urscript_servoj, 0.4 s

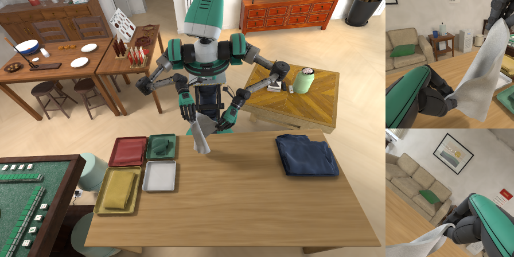R joints 71 43 -51 117 32 -70 49, 576 -85 389, 51 13 -85, 82 21 53, 0, tips 15 37 125, 20 51 126, 4 49 127, -12 47 122, -28 49 110. L joints 74 54 -72 112 62 -40 65, 534 42 269, 4 -61 -79, -98 14 -16, 0, tips 14 -37 125, 18 -53 126, 4 -50 126, -12 -47 122, -28 -49 109. Torso joints 290. Base. Camera 1199 -14 1108, -61 -8 -79, -1 100 -9
servoj([1.2312, 0.7579, -0.8968, 2.0476, 0.5499, -1.2138, 0.8565]) # right
rq_move(255) # right
set_thumb([0.015, 0.037, 0.125]) # right
set_index([0.020, 0.051, 0.126]) # right
set_middle([0.004, 0.049, 0.127]) # right
set_ring([-0.012, 0.047, 0.122]) # right
set_little([-0.028, 0.049, 0.110]) # right
servoj([1.2960, 0.9405, -1.2582, 1.9546, 1.0856, -0.7003, 1.1312]) # left
rq_move(255) # left
set_thumb([0.014, -0.037, 0.125]) # left
set_index([0.018, -0.053, 0.126]) # left
set_middle([0.004, -0.050, 0.126]) # left
set_ring([-0.012, -0.047, 0.122]) # left
set_little([-0.028, -0.049, 0.109]) # left
set_torso([0.290])
set_base([0.000, 0.000, 0.0000])

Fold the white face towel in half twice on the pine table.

servoj([1.2246, 0.7900, -0.9141, 2.1113, 0.5619, -1.2638, 0.8953]) # right
set_thumb([0.017, 0.062, 0.115]) # right
set_index([0.020, 0.039, 0.121]) # right
set_middle([0.005, 0.041, 0.123]) # right
set_ring([-0.012, 0.047, 0.121]) # right
set_little([-0.028, 0.050, 0.110]) # right
servoj([1.3820, 0.9979, -1.2571, 2.0788, 0.9260, -0.8700, 1.1461]) # left
set_thumb([0.018, -0.061, 0.116]) # left
set_index([0.019, -0.037, 0.120]) # left
set_middle([0.005, -0.044, 0.122]) # left
set_little([-0.027, -0.049, 0.109]) # left
set_base([0.000, 0.000, -0.0003])
